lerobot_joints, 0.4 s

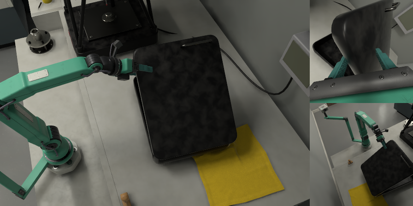R joints -49 -17 108 35 -55, 295 336 1202, 53 61 -59, 75 -1 66, 74. Camera 652 -303 2072, -24 50 -83, 91 42 -1
{"j1.pos": -48.7, "j2.pos": -16.8, "j3.pos": 108.5, "j4.pos": 34.6, "j5.pos": -55.1, "grip.pos": 68}

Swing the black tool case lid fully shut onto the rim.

{"j1.pos": -55.7, "j2.pos": -11.4, "j3.pos": 119.3, "j4.pos": 20.4, "j5.pos": -64.6, "grip.pos": 72}
